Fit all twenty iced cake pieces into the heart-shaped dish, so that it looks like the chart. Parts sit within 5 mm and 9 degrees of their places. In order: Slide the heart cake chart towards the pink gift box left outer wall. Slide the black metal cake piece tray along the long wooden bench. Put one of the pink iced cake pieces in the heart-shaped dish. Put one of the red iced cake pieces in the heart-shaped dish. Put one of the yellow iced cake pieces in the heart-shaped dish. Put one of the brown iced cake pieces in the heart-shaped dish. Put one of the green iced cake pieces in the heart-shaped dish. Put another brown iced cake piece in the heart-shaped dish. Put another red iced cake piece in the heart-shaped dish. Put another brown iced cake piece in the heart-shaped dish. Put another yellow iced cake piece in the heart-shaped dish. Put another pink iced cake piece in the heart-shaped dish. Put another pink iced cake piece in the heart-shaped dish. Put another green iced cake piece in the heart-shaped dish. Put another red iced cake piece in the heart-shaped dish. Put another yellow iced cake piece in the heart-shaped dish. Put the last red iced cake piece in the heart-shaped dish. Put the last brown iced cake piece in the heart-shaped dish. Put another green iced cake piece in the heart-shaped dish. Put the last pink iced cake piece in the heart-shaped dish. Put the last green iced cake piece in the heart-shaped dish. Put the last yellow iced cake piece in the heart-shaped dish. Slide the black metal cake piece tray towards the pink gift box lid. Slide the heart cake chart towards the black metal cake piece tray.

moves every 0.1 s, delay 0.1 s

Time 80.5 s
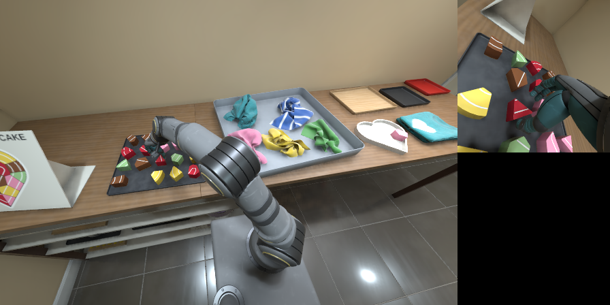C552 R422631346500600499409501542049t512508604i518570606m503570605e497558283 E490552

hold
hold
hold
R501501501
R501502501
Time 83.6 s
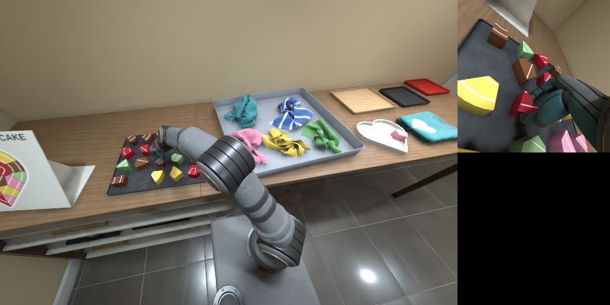C552 R422640346499600500410499543024t513519605i518558606m503553606e496561286 E490552

Rt501509499i499493498m500500499
Rt500507500i500495499
Rt501506499
hold
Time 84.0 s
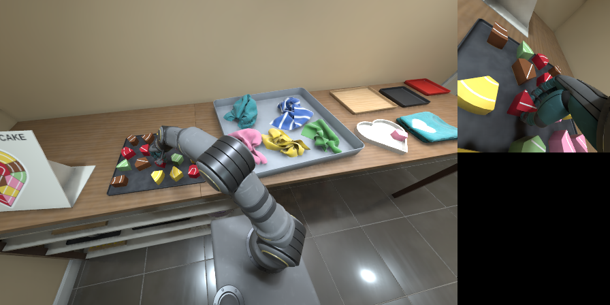C552 R422640346499600500410499543020t512521605i518556606m503552605e496561286 E490552

R501498501i500495499
R501496501
R501494501
R501493500
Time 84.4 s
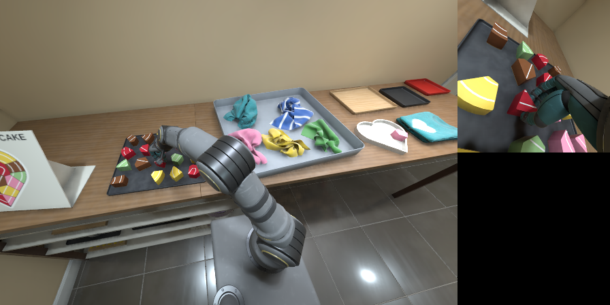C552 R422640347499600500410499543020t513522604i518556606m503553605e496561286 E490552

R501492500
R501492501
R501493501
hold
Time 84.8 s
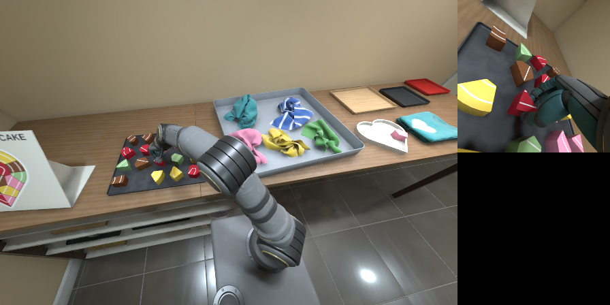C552 R422638347499600500410499543020t513522604i518556606m503553605e496560285 E490552

R501497500
hold
hold
hold
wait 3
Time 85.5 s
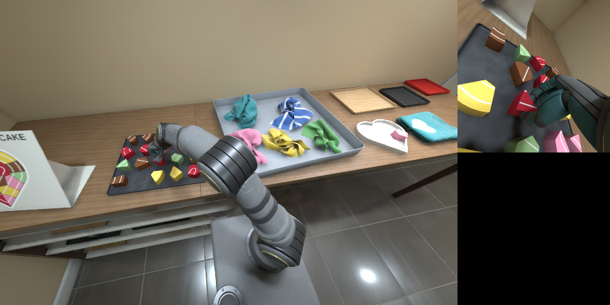C552 R422637347499600500410499543020t513522604i518556606m503553605e496560285 E490552

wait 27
R501495500
R501491500
R500481500
R500473501
R500464501
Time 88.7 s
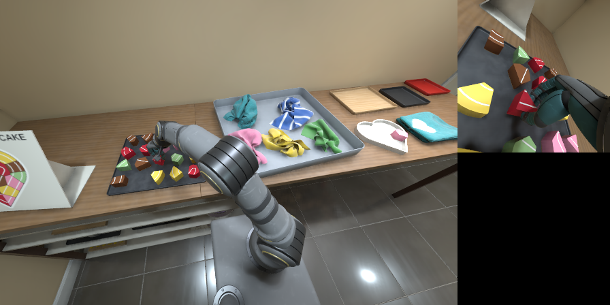C552 R422634346499600500410499543020t513522604i518556606m503553605e497559284 E490552

R501458501
R501454500e504494491
R501453500
R501455500
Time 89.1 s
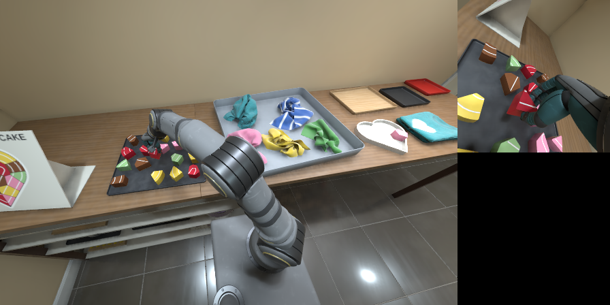C552 R422622347499600500410499543020t513522604i518556606m503553605e498557282 E490552

R501459501
R501468501
R501477501
hold
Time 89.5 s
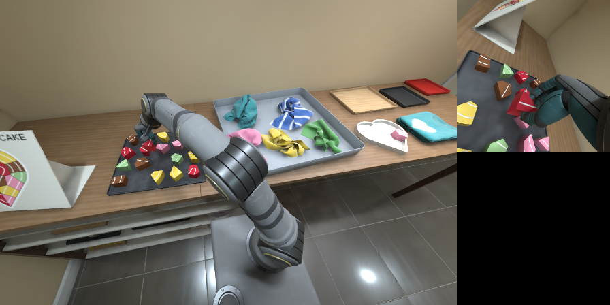C552 R422610347499600500410499543020t513522604i518556606m503553605e500556281 E490552

Rt502506499i499495499
hold
hold
hold
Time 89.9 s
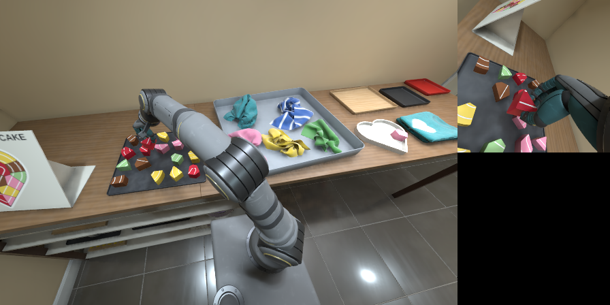C552 R422608347499600500410499543020t513522604i518556606m503553605e500556280 E490552

R501499500 B500498500
B498490500
B497479500
B495467500
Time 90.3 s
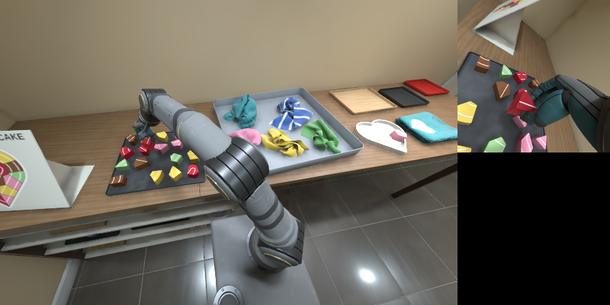C552 R422608347500600500410500543020t513522604i518556606m503553605e500556280 E490552

B493457501
B491448501
B490440501
B490434501
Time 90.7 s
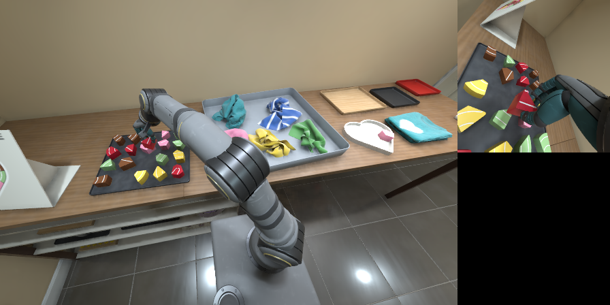C552 R422607347499600500410499543020t513522604i518556606m503553605e497556280 E490552

B489431501
Rt500505499 B489430501
B489430501
B489432501
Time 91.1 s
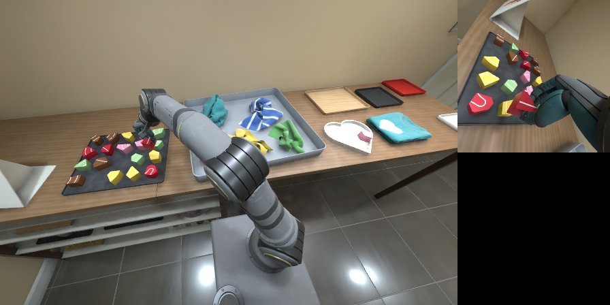C552 R422607347499600500410499543020t513522604i518556606m503553605e496556280 E490552

B490437501
B491444501
B493452500
B494462500
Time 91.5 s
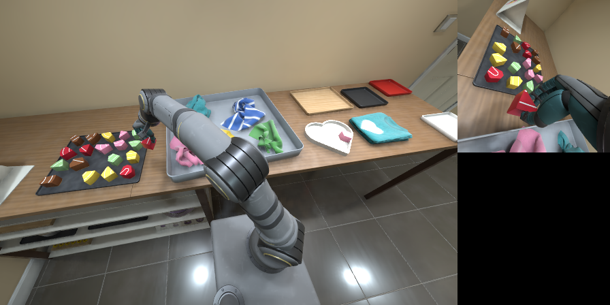C552 R421607347499600500410499543020t513522604i518556606m503553605e497556280 E490552

B496473500
B497484501
hold
hold
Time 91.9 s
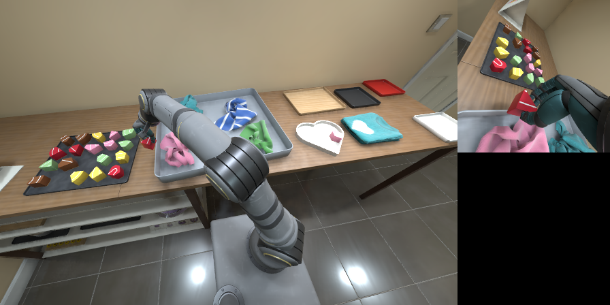C552 R421607346499600500410499543020t513522604i518556606m503553605e499556280 E490552

hold
hold
hold
R506499501500502500500
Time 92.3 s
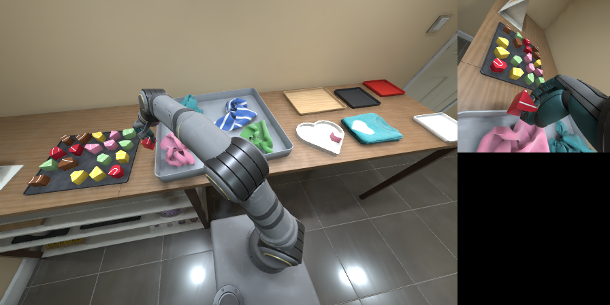C552 R422607347499600500410499543020t513522604i518556606m503553605e500556280 E490552

R513500501500504500500
R527500503500508500500
R540500504500512500500
R553500506500516500500
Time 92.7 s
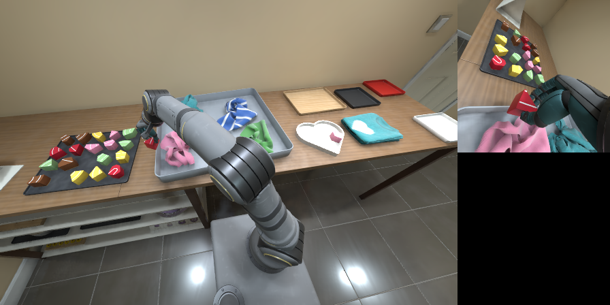C552 R426608347499600500412499547020t513522604i518556606m503553605e502555279 E490552

R562500507500519500500
R568501507499521500500
R570501507499521500500
R571502507499522500500
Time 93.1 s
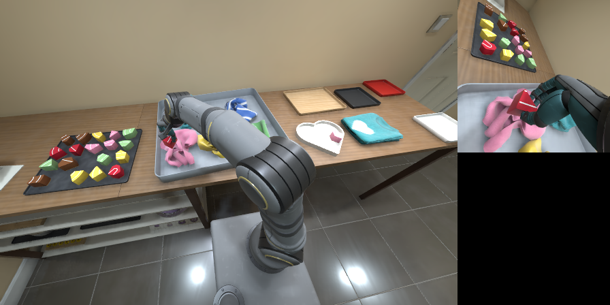C552 R444608348499600500423499564020t513522604i518556606m503553605e513549274 E490552

R572502507499522499500
R572502507500522499500t499505499
R572501507500522499500
R572501507500522499500
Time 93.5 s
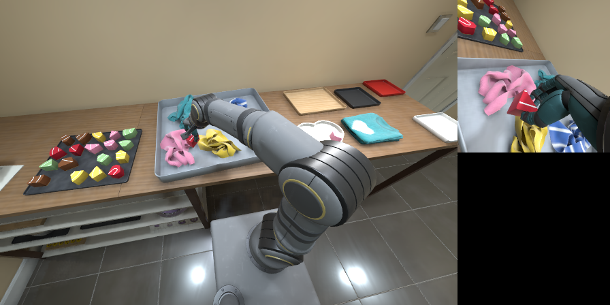C552 R466609350499600500440499580020t512522604i518556606m503553605e527546270 E490552

R572501507500522499500
R572501507499522499500
R573501507500522499500e529505481
R573500507499523499500e525505481
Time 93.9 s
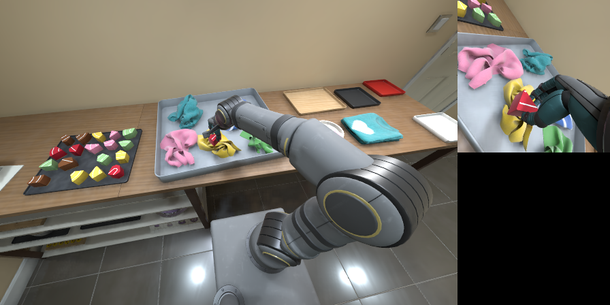C552 R487609352499600500459500591020t511522604i518556606m503553605e539547264 E490552

R572500507500523499500
R572500507500523500500
R572500508500522499500t502505499
R572500508499522499500
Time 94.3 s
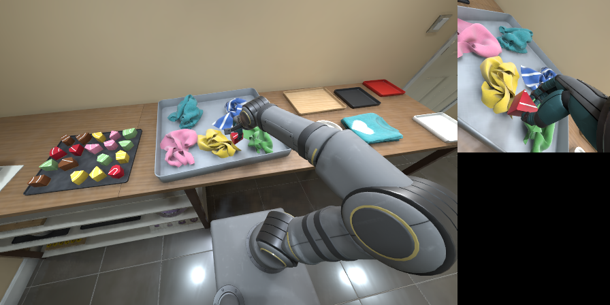C552 R509609354499600500482500598020t511522604i518556606m503553605e546548258 E490552

R572501508499522499500
R571501508500522500500
R570501507500522500500
R570501507500522500500e496499499
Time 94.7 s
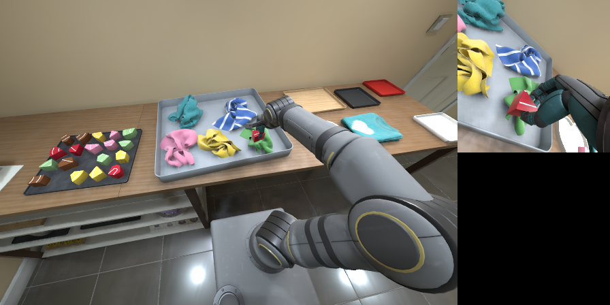C552 R531610356499600500505500600020t512522604i518556606m503553605e547549254 E490552

R571501507500523499500e495498504
R572501507500523499500
R572501507500522499500
R571501507500522499500
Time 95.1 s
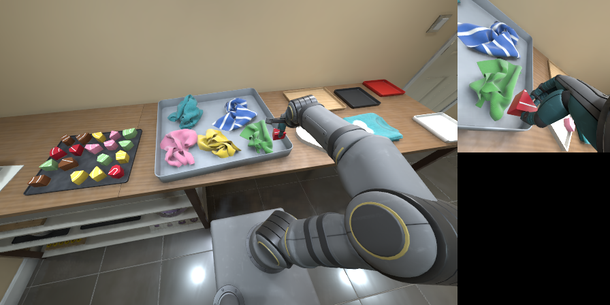C552 R552610357499600500529500596020t512522604i518556606m503553605e546549254 E490552

R571502508500522499500
R570502508500522499500
R570502508500522500500
R571499508500522499500e456501560
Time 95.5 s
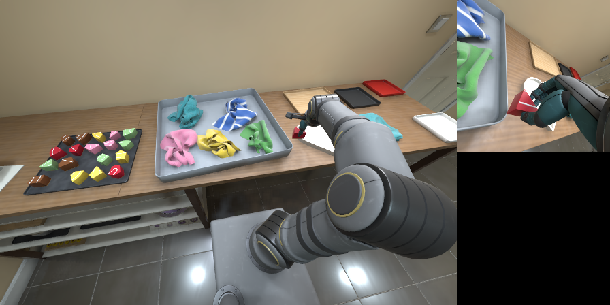C552 R574611359499600500550501587020t512522604i518556606m503553605e541547261 E490552

R572498508501523499500
R573498509501522498500
R573502509501522499500
R573504509500522499500
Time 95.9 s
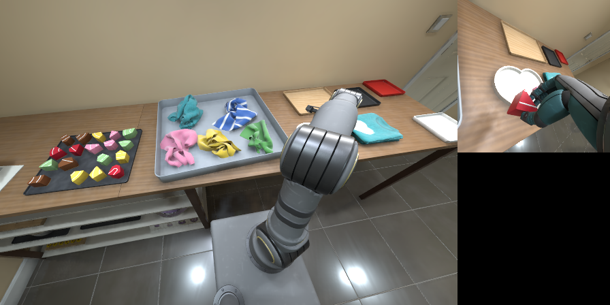C552 R596610361499600500569501572020t512522604i518556606m503553605e530548280 E490552

R571508508500521499500
R562520507500519499500
R551534505501516499500
R534545503
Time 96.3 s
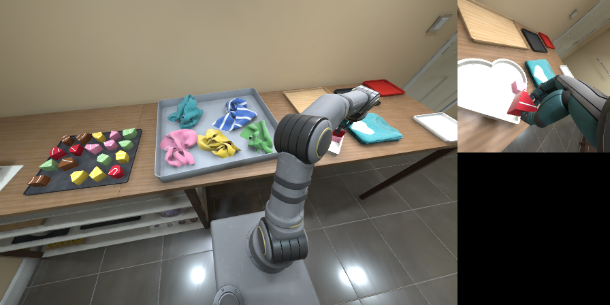C552 R617613363500600500583501556020t512522604i518556606m503553605e533556298 E490552

R518549502502506499500
R507542501
R501531500
R500518500
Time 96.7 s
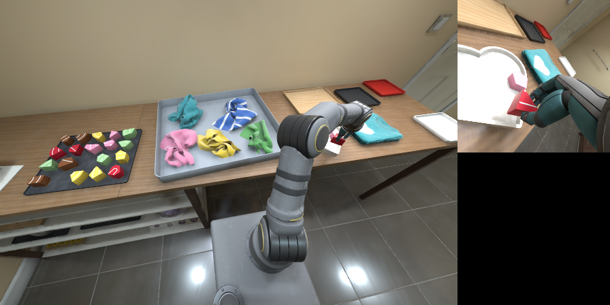C552 R623627363500600501587499549019t512522604i518556606m503553605e538562306 E490552

hold
hold
hold
hold
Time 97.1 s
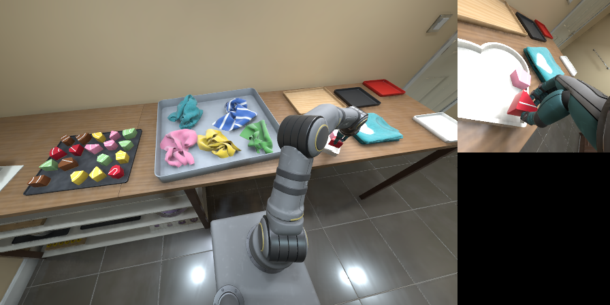C552 R623630363501600501587499549019t512522604i518556606m503553605e538563306 E490552

hold
R499500500
R499500500501501500500
R498501499502502500500
R497502498
R497504498502502500500
R498505499
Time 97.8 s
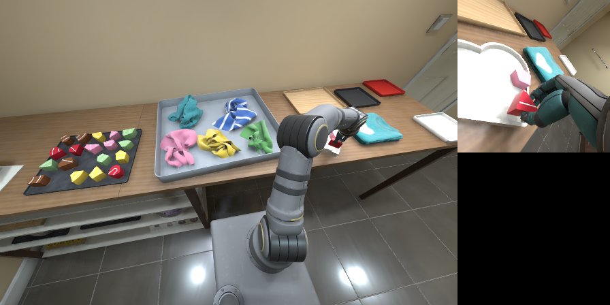C552 R623631363501600503588498548019t512522604i518556606m503553605e538562306 E490552

R499506500
R500507500
R500507500
R500507500
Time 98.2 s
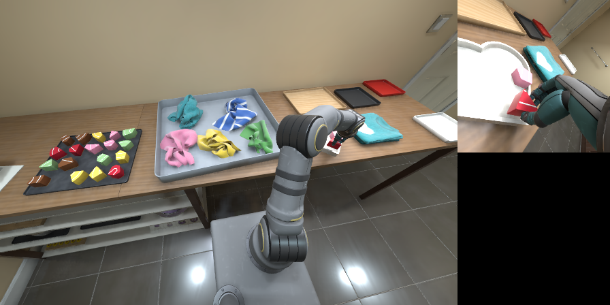C552 R622633363501600504588497547019t512522604i518556606m503553605e537562306 E490552

R500507500
R500507500
R500507500
R500507501
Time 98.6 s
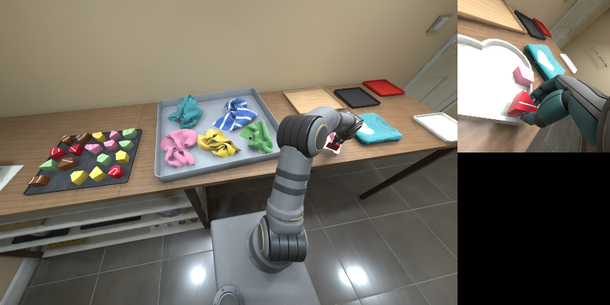C552 R622635363501600504588497547019t512522604i518556606m503553605e538563306 E490552

R500507501
R500506500
R500506500
R500506500
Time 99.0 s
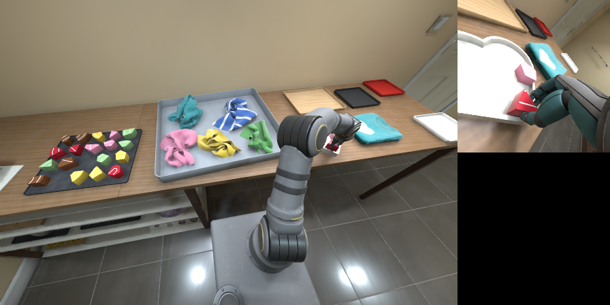C552 R622637363501600504588497547019t512522604i518556606m503553605e538563307 E490552

R499506500
R499505499
R499504498
hold
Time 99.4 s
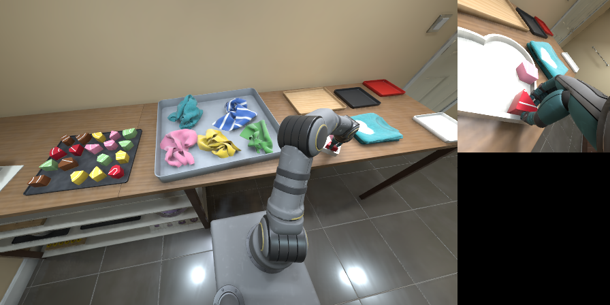C552 R622639363501600504588498547019t512522604i518556606m503553605e539564307 E490552

R500501499
hold
hold
hold
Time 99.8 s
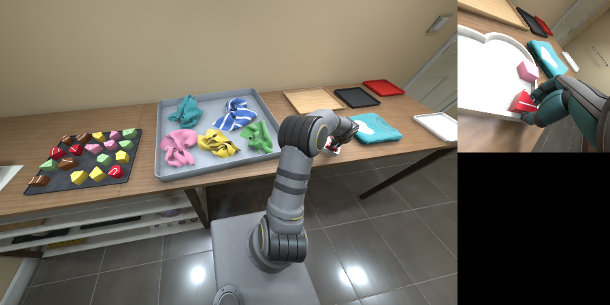C552 R622640362501600504588497547019t512522604i518556606m503553605e539564307 E490552

hold
R499500499
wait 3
Rt500503499i500496499
Rt500501500i500499500
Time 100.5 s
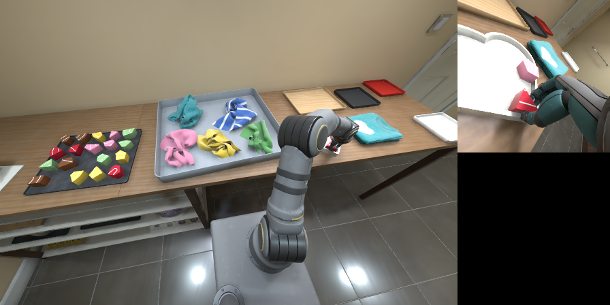C552 R622640362501600504588497547019t513523604i518556606m503553605e539563307 E490552

Rt500499500i500501500m500501500
Rt500498500i500501500
Rt500498500i500502500m500502500
Rt500497500i500502500m500503500
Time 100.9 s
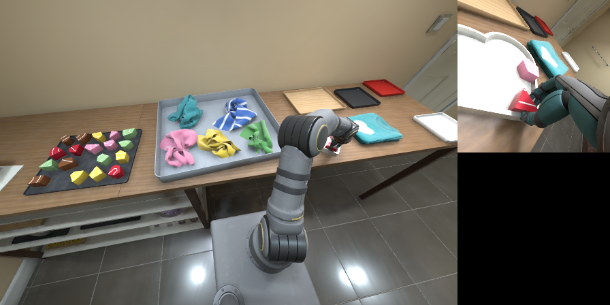C552 R622640362501600504588497547022t512521604i518558606m503554605e539563307 E490552

Rt500497500i500503500m500504500
Rt500498500
Rm500503500
Ri500500499
hold
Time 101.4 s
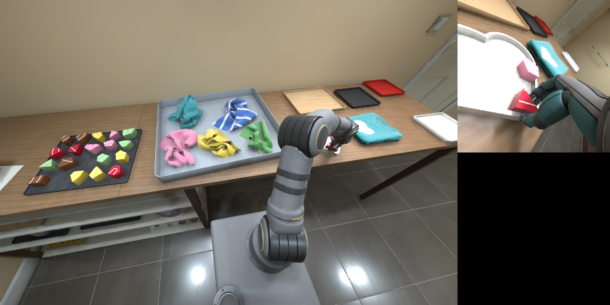C552 R622640362501600504588497547029t512519604i518561606m503559605e539563307 E490552

hold
Ri500499500
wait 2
R500498501
R500492500e498494502
R500482500e498485502
R500473500e498476501
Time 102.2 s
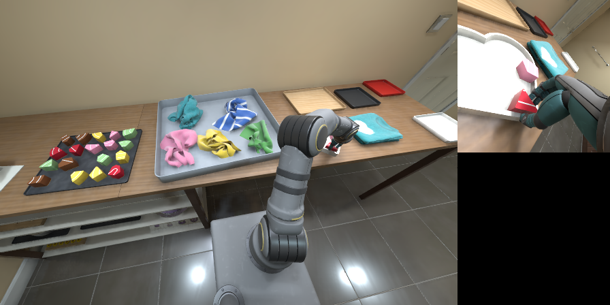C552 R622639362501600504588497547028t512519604i518560605m503559605e538564307 E490552

R500466501e499471499
R500467501e499470499
R500467501e500470500
R500469500e500470500
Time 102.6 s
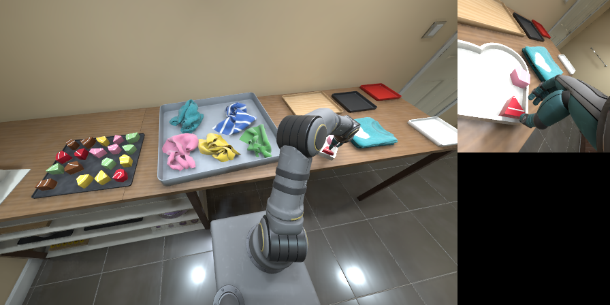C552 R622638362501600504588497547028t512519604i518560605m503559605e538564307 E490552

R500471500e500471501
R500477500e501473502
Re501481502
hold
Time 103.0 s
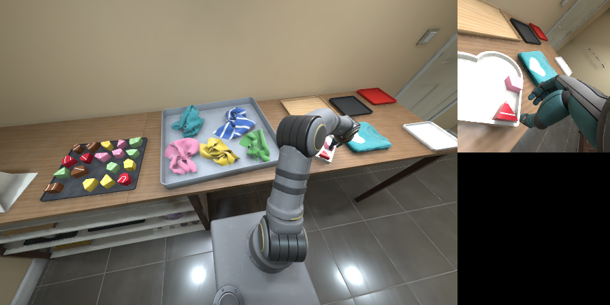C552 R622639362501600504588497547028t512519604i518560605m503559605e538564307 E490552

hold
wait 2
R495499500500499500500
R488499499500496500500i500501500m500501500
R475498497500492500500
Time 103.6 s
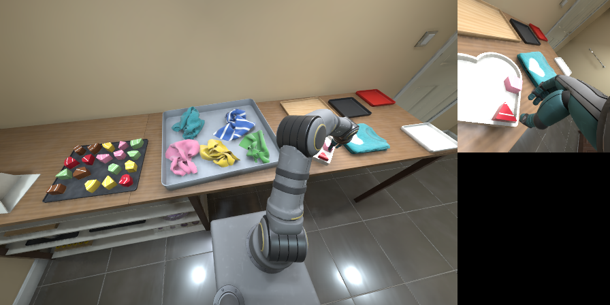C552 R622640362501600504588497547028t512519604i518560605m503559605e538564307 E490552

R461497495500488500500t500499500m500502500
R448496493499484500500
R439496492499481500500i500501500
R434496492499479500500
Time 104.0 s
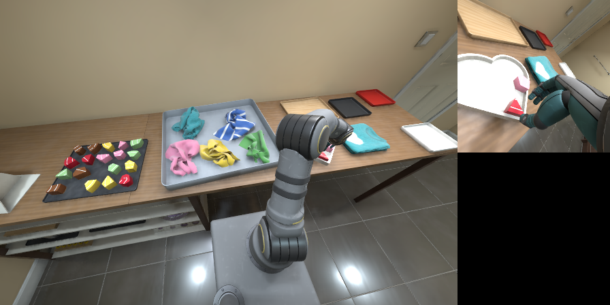C552 R612639361501600504583497556030t512518604i518561605m503561605e535558301 E490552

R432497491499478500500t501498500i500501500m500501500
R431497491499477501500
R432496491499477501500t500498500i500501500
R438496491499480501500
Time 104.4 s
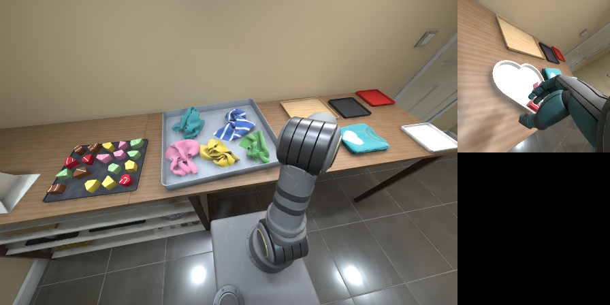C552 R592638358501600504568497573033t513517604i518562605m503562605e530551287 E490552

R445497492499482500500
R451498493498484501500i500501500m500501500
R448499493498483501500
R443498492498482501500t500499500i500501500m500501500
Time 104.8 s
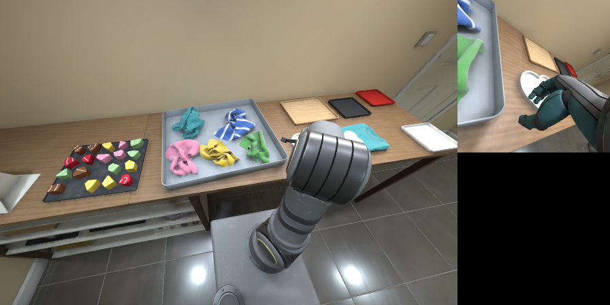C552 R574637356500600503552497585034t513516604i518563605m503563605e531547275 E490552

R437495491499480500500
R434493491500478499500t500499500i500501500m500501500
R432493491500478499500
R431495491500477500500t500499500i500501500m500501500
